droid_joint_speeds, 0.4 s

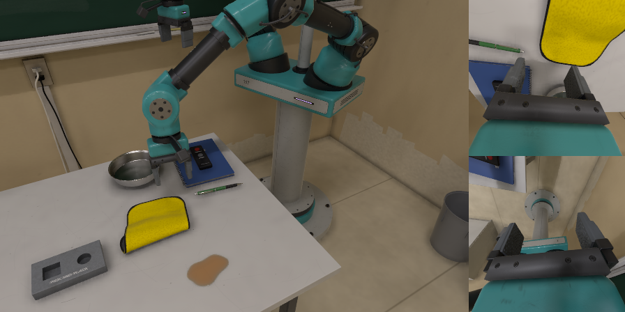R joints -21 21 119 -24 51 38, 509 -163 317, 0 0 -100, 0 -100 0, 94. L joints -12 66 70 -38 51 -81, 792 121 85, 9 15 -98, 88 -48 1, 70. Camera 1163 666 596, -61 -54 -58, -66 75 -1

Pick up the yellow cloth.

[0.00, 0.00, 0.00, 0.00, 0.00, 0.00, 0.00, 0.10, 0.51, -1.16, 0.01, 0.47, -0.49, 0.26]
